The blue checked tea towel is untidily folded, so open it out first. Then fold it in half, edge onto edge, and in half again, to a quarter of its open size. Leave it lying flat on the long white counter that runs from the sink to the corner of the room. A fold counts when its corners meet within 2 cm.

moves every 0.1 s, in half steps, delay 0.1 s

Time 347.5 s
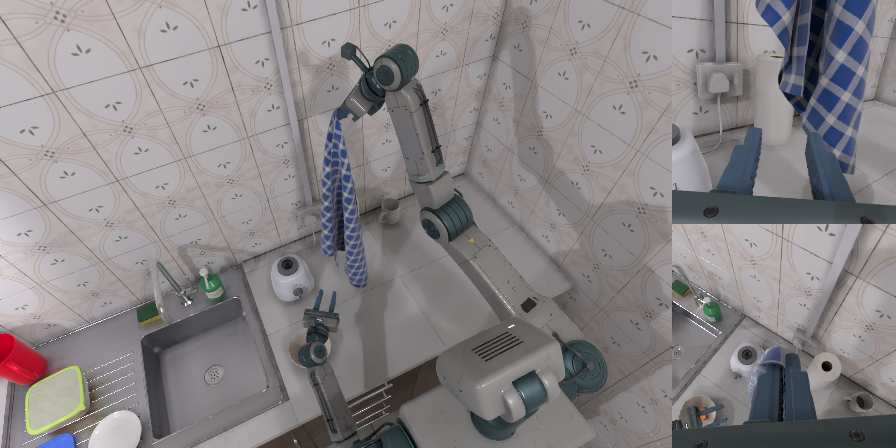C551 R491642447446573541549487586002e551681394 L470791411519503598598499481035e493823280

hold
hold
hold
hold
hold
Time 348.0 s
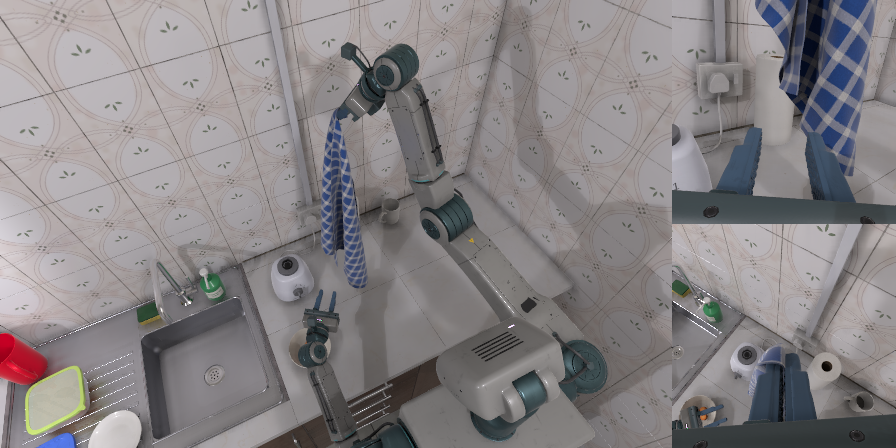C551 R491642447446573541549487586002e551681394 L470791411519503598598499481035e493823280

hold
hold
hold
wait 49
L506494507502498501500
L509490515502496501503
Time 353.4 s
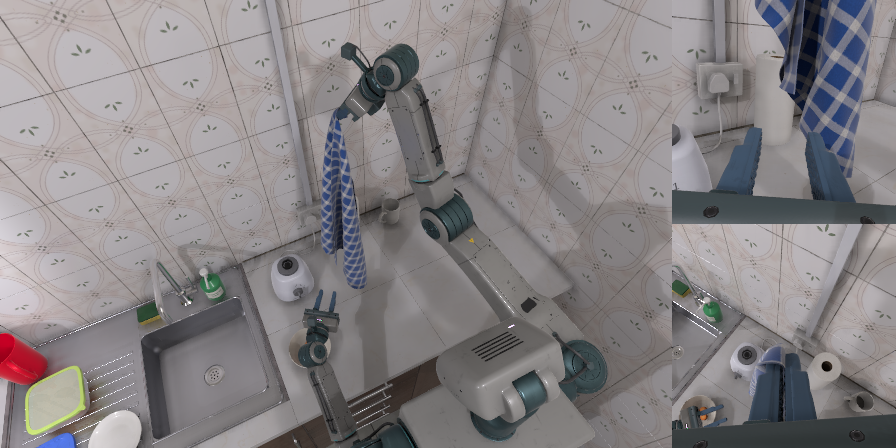C551 R491642447446573541549487586002e551681394 L470791411519503598598499481035e494823280

L514486528503492499500
L519482538503490499497
L522478546503488499500
L525476550503488499493
L524476551503488499500
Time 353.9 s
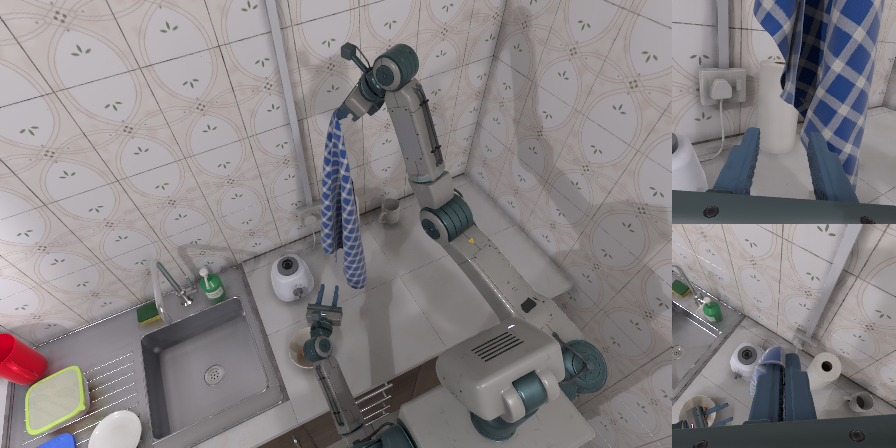C551 R491642447446573541549487586002e551681394 L473789417514501599599499486031e502822288

L523476549503488499500
L518478540502488501500
L515482530502490501500
L510490517502494501500
hold
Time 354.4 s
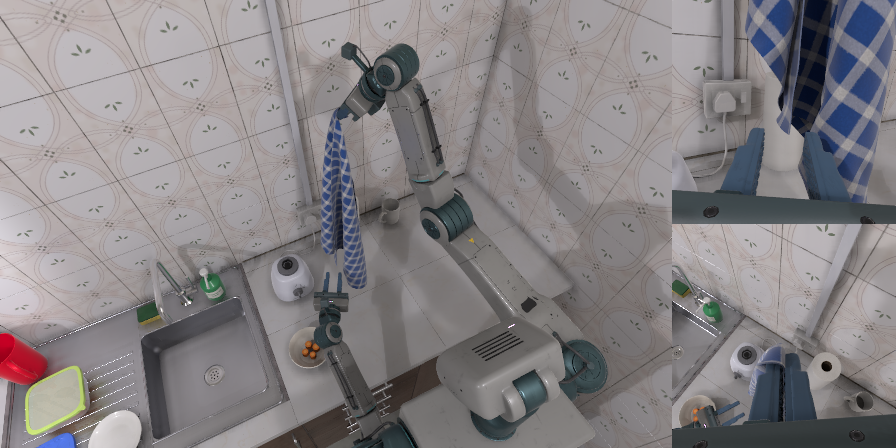C551 R491642447446573541549487586002e551681394 L476785426506500600600499494031e512819297

hold
L501496498
hold
hold
hold
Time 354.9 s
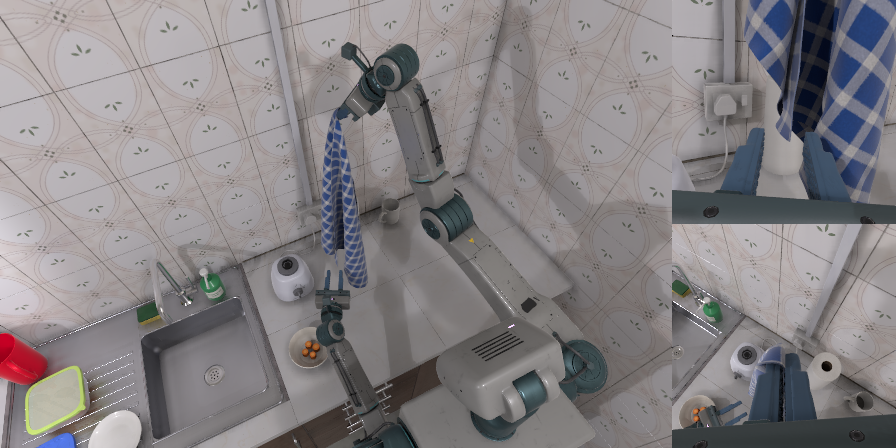C551 R491642447446573541549487586002e551681394 L476785427505500600600499495031e512819297

hold
hold
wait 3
L506496507493510501503
L510496513486518503500
L512496523481524503500
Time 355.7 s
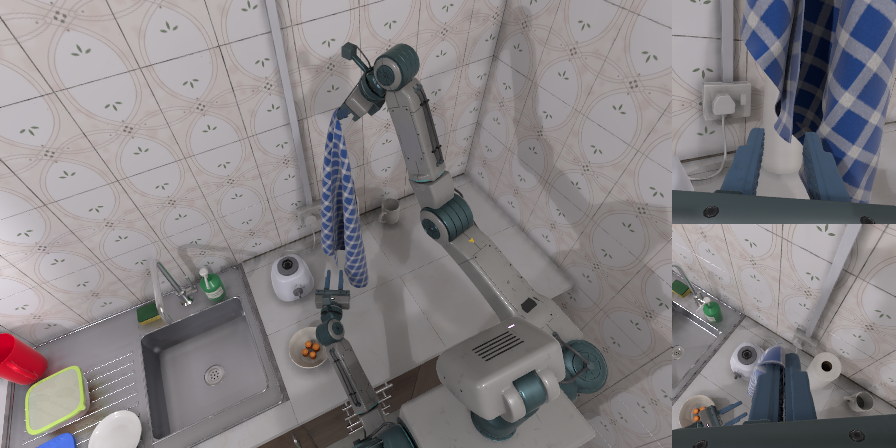C551 R491642447446573541549487586002e551681394 L477785428509502600600499491031e510819298

L512498529481524505500
L510498533483520504503
L507498534488516503503
L507498535491510501495
L504496536
